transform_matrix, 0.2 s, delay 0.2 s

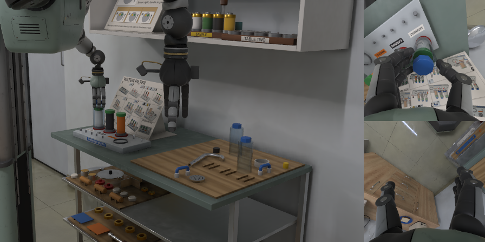R 468 -300 363, 0 0 -100, 0 100 0, 126, tips 0 -75 145, 23 74 147, 0 74 147, -23 74 147. L 8 818 163, 0 1 -100, -28 96 1, 53, tips 0 34 145, 23 -30 146, 0 -37 147, -23 -29 146. Base. Camera 535 -1371 614, -4 97 -23, 100 5 2
right matrix: -1.000 0.001 -0.002 0.468 0.001 1.000 -0.003 -0.300 0.002 -0.003 -1.000 0.363; gripper: 0.126; thumb: 0.000 -0.075 0.145; index: 0.023 0.074 0.147; middle: 0.000 0.074 0.147; ring: -0.023 0.074 0.147
left matrix: -0.960 -0.281 0.003 0.008 -0.281 0.960 0.014 0.818 -0.007 0.012 -1.000 0.163; gripper: 0.053; thumb: 0.000 0.034 0.145; index: 0.023 -0.030 0.146; middle: 0.000 -0.037 0.147; ring: -0.023 -0.029 0.146
base: 0.000 0.000 0.000

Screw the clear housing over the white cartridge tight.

right matrix: -1.000 0.001 -0.002 0.467 0.001 1.000 -0.002 -0.300 0.002 -0.002 -1.000 0.363
left matrix: -0.995 -0.103 0.012 0.009 -0.103 0.995 0.014 0.820 -0.013 0.012 -1.000 0.164; gripper: 0.038; thumb: 0.000 0.013 0.139; index: 0.023 -0.021 0.145; middle: 0.000 -0.020 0.145; ring: -0.023 -0.021 0.145
